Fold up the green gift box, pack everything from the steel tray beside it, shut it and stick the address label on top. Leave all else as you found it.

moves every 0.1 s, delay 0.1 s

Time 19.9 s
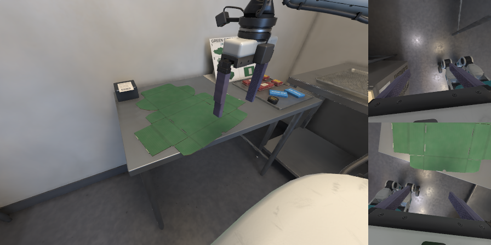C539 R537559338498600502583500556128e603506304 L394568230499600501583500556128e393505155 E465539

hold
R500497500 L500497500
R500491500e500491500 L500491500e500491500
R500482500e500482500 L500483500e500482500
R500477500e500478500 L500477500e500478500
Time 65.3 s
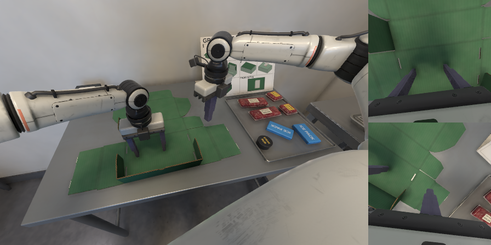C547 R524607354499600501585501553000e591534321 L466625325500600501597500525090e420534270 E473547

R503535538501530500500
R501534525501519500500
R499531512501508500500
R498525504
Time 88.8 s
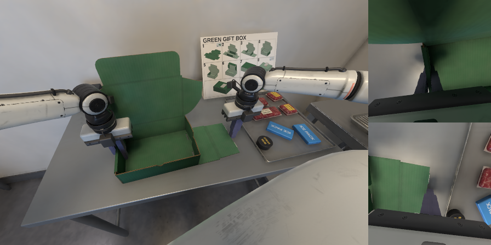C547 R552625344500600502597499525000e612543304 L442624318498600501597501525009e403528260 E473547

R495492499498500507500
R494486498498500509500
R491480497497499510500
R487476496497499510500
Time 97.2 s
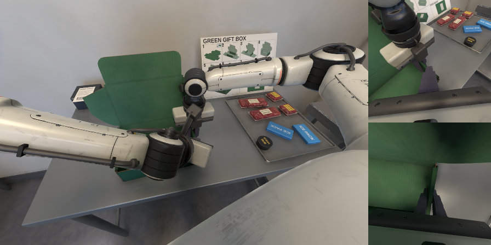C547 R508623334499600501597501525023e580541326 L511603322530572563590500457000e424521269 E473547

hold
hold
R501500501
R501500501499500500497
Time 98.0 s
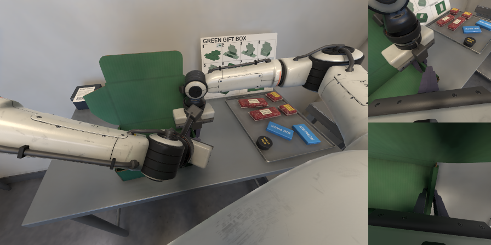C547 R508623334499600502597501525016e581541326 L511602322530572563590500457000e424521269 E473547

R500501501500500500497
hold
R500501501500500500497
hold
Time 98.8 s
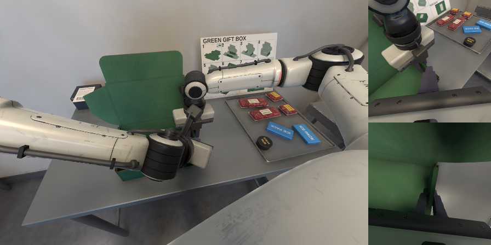C547 R508623334499600502597500525016e580541326 L511603322530572563590500457000e424521269 E473547

R500501502
R501501502499500500509
hold
hold
hold
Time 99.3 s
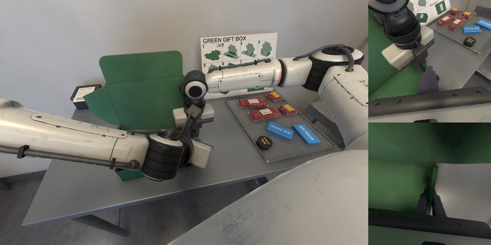C547 R508623334499600502597501525013e581541326 L511603322530572563590500457000e424521269 E473547

hold
R500501501500500500497
hold
hold
R499500501500500500509 L498510499
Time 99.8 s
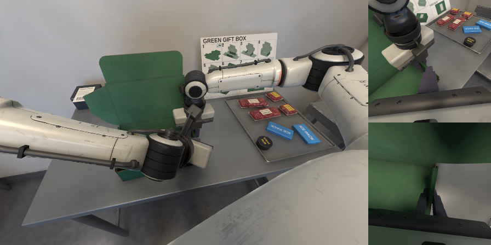C547 R508623334499600502597501525015e581541326 L511603322530572563590500457000e424521269 E473547

R499499500 L498506498
R499498500
R500496501
R500489501
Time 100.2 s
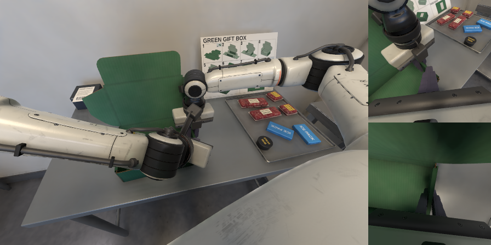C547 R507622334499600502597501525013e580541325 L510602321530573562590500457000e424520269 E473547

R501481500 L500503499
R501473499 L498492498e500488496
R501467499e502485499 L492480496499501501500e494480491
R500463499e501482499 L478472493499504502500e476473481
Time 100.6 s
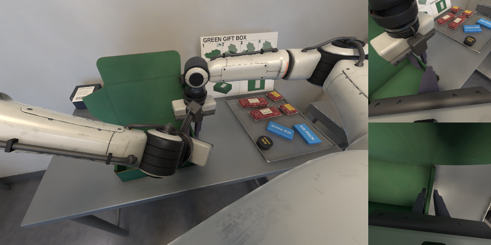C547 R508612334499600502597501525024e581538325 L509599320529573561590500457000e424517268 E473547

R501461499500501499500 L463473489498508502500e462469470
R508460502500504499500 L453480487497511503500
R517463507499509500540 L449486486497513504500
R531480512499516500540 L449489486497513504500
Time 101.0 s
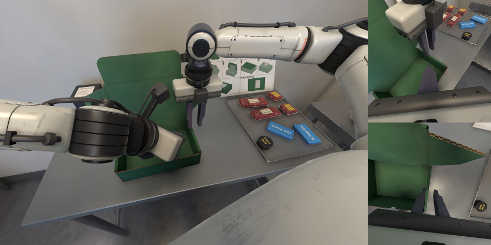C547 R512593335499600502598501518045e585529323 L490588315535577554582502443000e404503251 E473547

R541498517500522500528 L448490487497513503500
R545507519500524499500 L447490489496513504500
R546507519500524499500 L447489490496512504500
R546507520500525500500 L447489493497513504500
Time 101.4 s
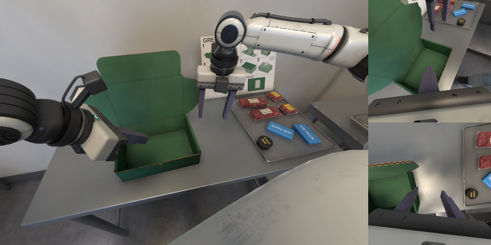C547 R528593342500600502599501488073e596531317 L470584311539580545572504430000e391502236 E473547

R546507521500525500500 L445489496497514504540
R545507525500525499500 L444490501496515504540
R542508531500525499500e512501489 L444491507495515504540e492514494
R539509535500526499500 L444491510496515505540
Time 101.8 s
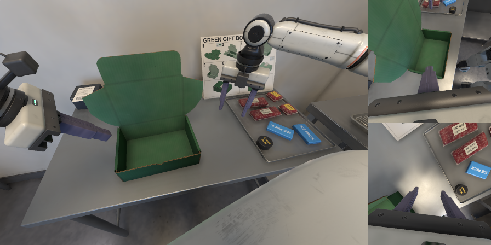C547 R550596354500600502585500447073e609534308 L443578310544585530553503415021e379514223 E473547

R537509537500526500500 L444491511496515505523
R537510537500525500500 L445490510496514505500
R537511539501525499500 L448489510497513504500
R537511540501525499500 L457491508497511504500e510498519
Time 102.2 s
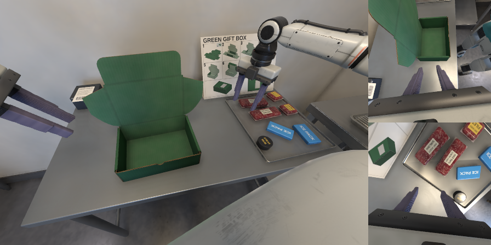C547 R567601370501600500557500418073e608535308 L419573315544588517533502406044e380517228 E473547

R537510539501525499500e488500510 L468494506497509503500
R537510539501524499500e483499514 L482496504499505502500
R534510539501523499500e477501517
R527509532501520499500e476503516
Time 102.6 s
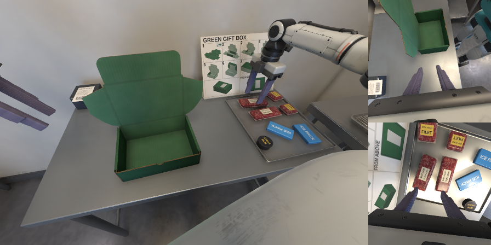C547 R583605386501600499523499403073e600536315 L411571316543590511525500403044e382516233 E473547

R520507525502515499500
R511504515501508499500
R503501505501502500500
hold
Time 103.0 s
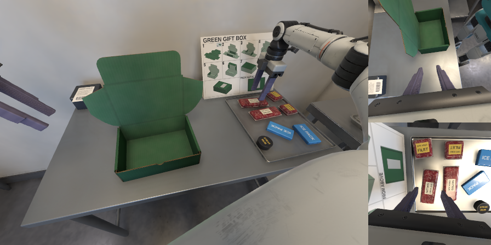C547 R589607393502600500508499400073e594537319 L411572316542590511525500403044e382516233 E473547

hold
R499500501
hold
R499506501
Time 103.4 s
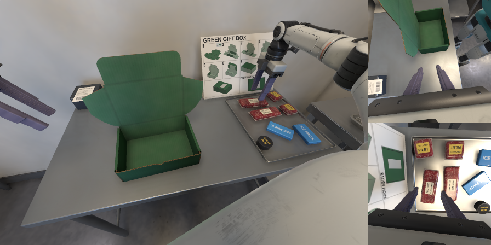C547 R589607393502600501509500400073e594537319 L411572316542590511525500403044e383516233 E473547

R498519501500498500500
R497529501
R497531500500499499500
R498524500500499499477
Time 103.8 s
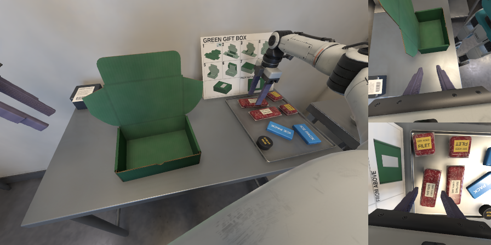C547 R588618393502600500511500401073e593541320 L411572316542590511525500403044e382516233 E473547

R499513500
R500504500
R500501500
hold
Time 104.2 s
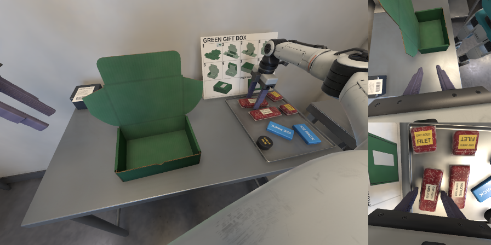C547 R588621393503600501512500401059e592543320 L411572316542590511525500403044e382516233 E473547

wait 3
R500500500500500500493
hold
R500499499
hold
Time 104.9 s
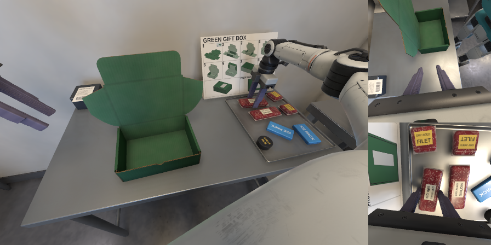C547 R588621393503600500512500401055e592543320 L411572316542590511525500403044e382516233 E473547

hold
hold
R500484499
R498468497500499500500
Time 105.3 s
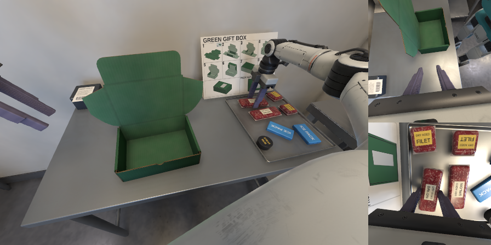C547 R588619393503600500512500401055e593542319 L411572316542590511525500403044e382516233 E473547

R489464488500491501500
R479468477500482500500e525484484 Le500501500
R471477469500476500500e525487482
R465486464499473501500
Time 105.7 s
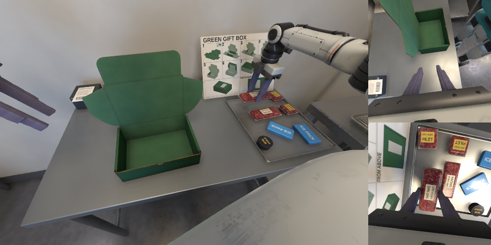C547 R580605384502600502535501406055e603535313 L411572316542590511525500403044e382516233 E473547

R464491461499472500500
R464491461499472500500
R464490462498471501500
R465489462498471501500
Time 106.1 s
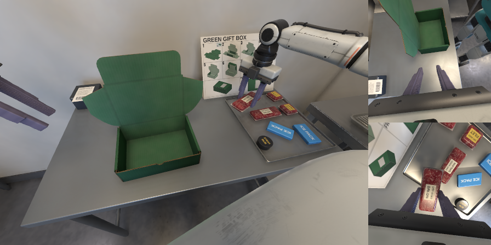C547 R564601368502600503571501429055e609535308 L411572316542590511525500403044e382516233 E473547

R464489462499472500500
R463489461499472500500
R461490462499472500500e495493504
R459491464499473500500
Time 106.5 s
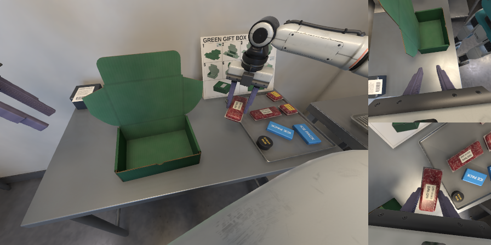C547 R548597352501600503594500465055e609534308 L411572316542590511525500403044e382516233 E473547

R452493470499479500500
R445497476499485501500
R441500480499489501500
R441501482499491500500
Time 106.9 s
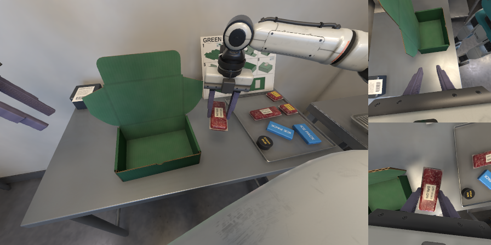C547 R525595341500600502599500490055e596531318 L411571316542590511525500403044e383516233 E473547

R442500483500491501500e454493522
R442499482500491501500e453491518
R443498481500492501500
R444498480500492501500
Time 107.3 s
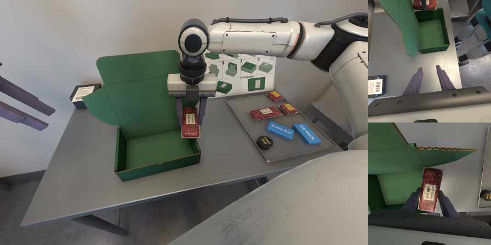C547 R499595333500600502600500503055e573528326 L411571316542590511525500403044e383516233 E473547

R444500481500491501500
R443501483500491501500
R442501483501491501500e444498499
R443502483501492501500e445497494
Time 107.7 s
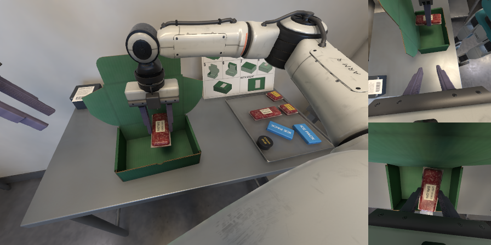C547 R474596325500600502599500517055e548528328 L411572316542590511525500403044e383516233 E473547

R453514486500493501500
R465530490500495501500
R481543495
R495548500
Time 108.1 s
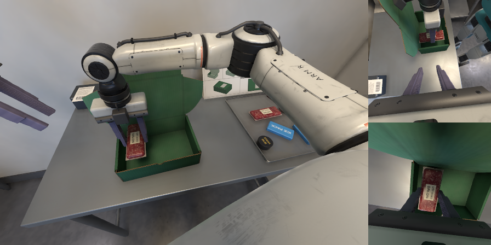C547 R458604320500600501597500524055e534531326 L411572316542590511525500403044e383516233 E473547

R501541503e498520500
R501529502500500500514e499511500
R501515501501500500506 Le500501501
R501504501e500503500
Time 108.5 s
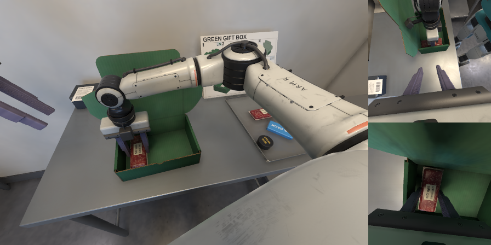C547 R458620320499600502597500524055e531539325 L411571316542590511525500403044e383515233 E473547

R500499500e500502500
hold
hold
hold
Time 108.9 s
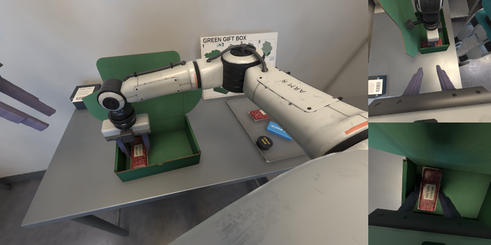C547 R458621320499600502597500524061e531541325 L411572316542590511525500403044e382517233 E473547

hold
hold
R500485501
R500469501
R500454500
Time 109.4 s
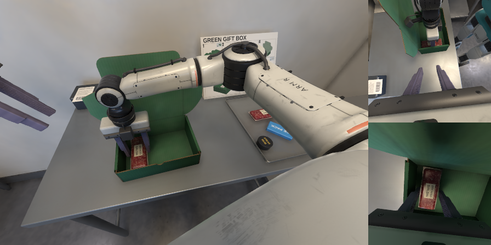C547 R458617321499600502597500524061e532540325 L411572316542590511525500403044e382517233 E473547

R503448500499500500508
R518454506499504500500e518475503
R535467513500508499500
R548483517500511499500
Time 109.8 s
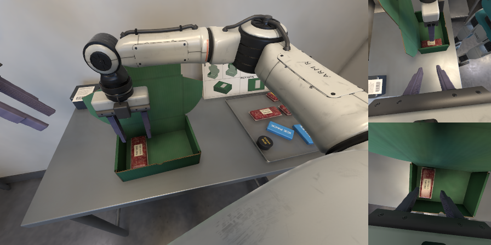C547 R466595323499600502598500518069e541527327 L411571316542590511525500403044e383517233 E473547

R554496518500512500500
R557500518499513500500e557500502
R558499518499513499500e556499497
R558500518500513499500e554502493
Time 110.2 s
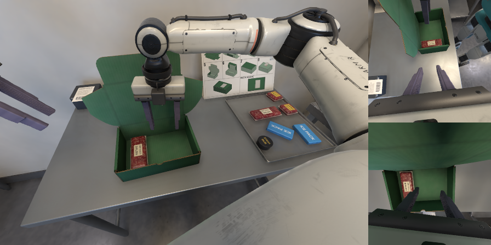C547 R490593331499600502600501499069e565527328 L411572316542590511525500403044e382517233 E473547

R558501518500514499500e553505489
R558500519500514499500e551504485
R558499520499513499500e549503481
R557500520499513499500
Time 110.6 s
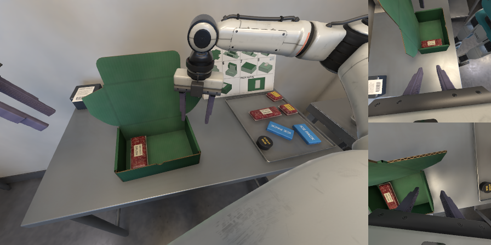C547 R516593339499600502598501478069e589529321 L411572316542590511525500403044e382517233 E473547

R557502521500513499500
R556503521500514499500
R555503521500515499500
R555506523500518499500
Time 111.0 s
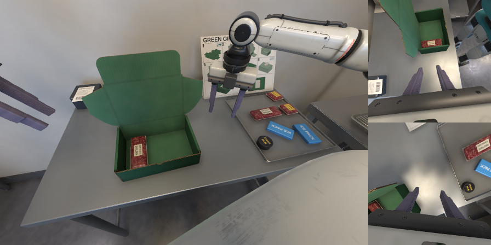C547 R541594348500600502591501458069e606533311 L411571316542590511525500403044e382517233 E473547

R556509525500521500500
R555511526501524499500
R554512526501525499500
R554512525500525499500
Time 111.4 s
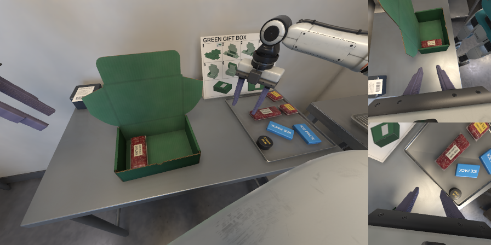C547 R566599359501600501570501429069e614536302 L411571316542590511525500403044e382517233 E473547

R554511525500525499500
R553511524501525500500
R550510523501524500500e501499498
R541509519501520499500e497498502
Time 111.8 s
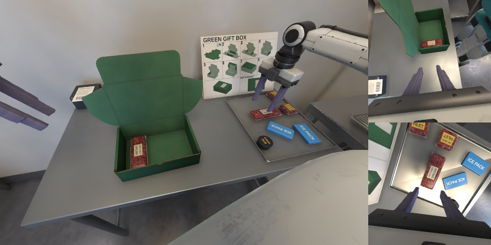C547 R587603368501600501542500409069e616537300 L411571316542590511525500403044e382517233 E473547

R529506515501514499500e496499504
R515503509501507499500
hold
hold
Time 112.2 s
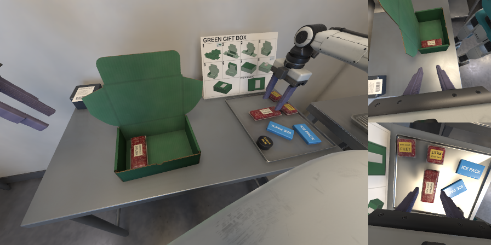C547 R597605373502600501526500403069e615537301 L411572316542590511525500403044e382517233 E473547

R499500500500500500500
hold
hold
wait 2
R498510500
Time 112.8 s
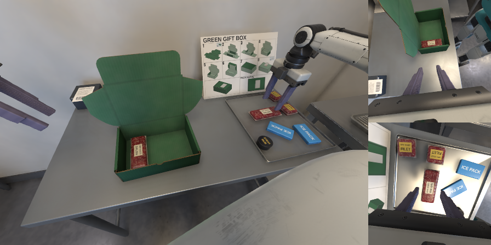C547 R597605373502600501526500403069e615537301 L411572316542590511525500403044e382517233 E473547

R497520500
R497526500
R498527500
R500523500
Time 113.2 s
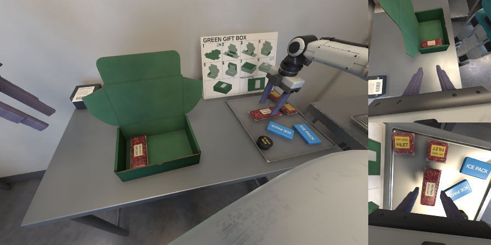C547 R596616373502600501526500403069e615539302 L411572316542590511525500403044e382517233 E473547

R500518500500500500481
R500511499
R501505498
hold
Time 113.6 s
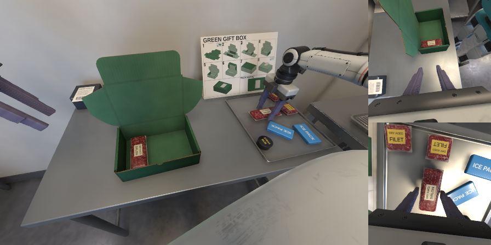C547 R596621373502600501526500403055e614540302 L411572316542590511525500403044e382517233 E473547

hold
hold
R500501500500500500493
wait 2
R499485500
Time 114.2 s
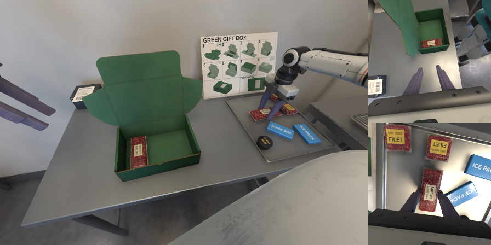C547 R596621373502600501526500403055e614540302 L411572316542590511525500403044e382517233 E473547

R496470500500499500500
R483465494501491500500
R470470485500482500504
R460478480500476500500
